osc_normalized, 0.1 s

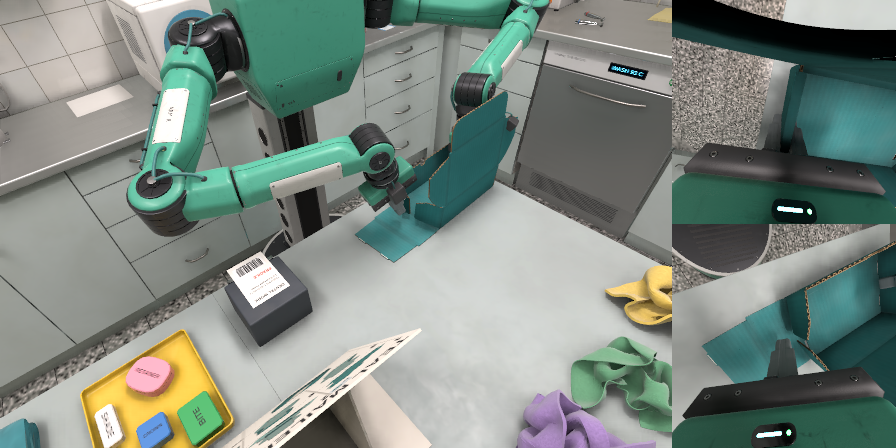R 503 -27 48, -3 36 -93, 11 93 36, 0. L 477 229 22, 9 2 -100, 13 -99 0, 9. Camera 997 -460 625, -64 35 -68, 55 83 -10

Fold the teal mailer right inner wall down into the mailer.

[0.033, -0.096, 0.001, -0.032, -0.009, 0.047, 1.00, 0.000, 0.000, 0.000, 0.000, 0.000, 0.000, 0.93]
